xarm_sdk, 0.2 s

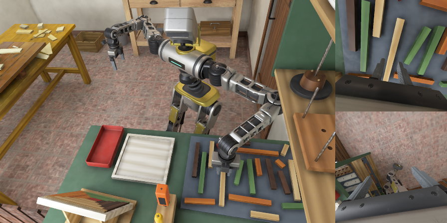R 198 -453 175, 0 0 -100, -87 -50 0, 110. L 338 491 83, -1 0 -100, -55 83 0, 34. Base. Camera 828 750 1049, -44 -53 -72, -71 70 -8
right.set_servo_cartesian([198.5, -452.7, 174.6, 179.9, 0.1, -60.1])
right.set_gripper_position(850)
left.set_servo_cartesian([337.7, 491.3, 83.2, 179.8, -0.2, -146.3])
left.set_gripper_position(264)
base.move(0.0, 0.0, 0.0)

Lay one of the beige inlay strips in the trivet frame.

right.set_servo_cartesian([198.5, -452.6, 174.6, 179.9, 0.1, -60.1])
left.set_servo_cartesian([339.2, 491.9, 70.2, 179.8, -0.2, -146.3])
